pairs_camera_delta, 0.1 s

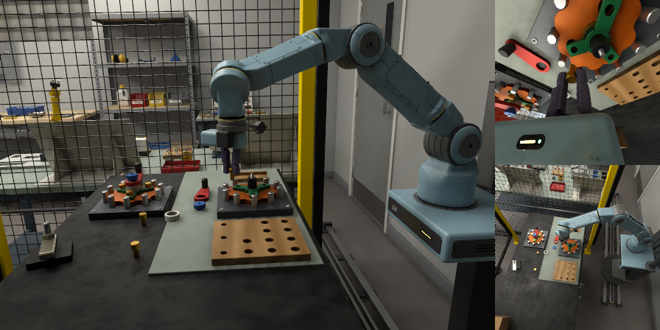R -31 9 832, 3 96 27, 85 12 -51, 14. Base. Camera 318, -3 -96 -27

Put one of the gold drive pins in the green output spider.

position x=+6 y=+4 z=-17 grip=-14 | base forward=+0 left=+0 turn_left=+0.0
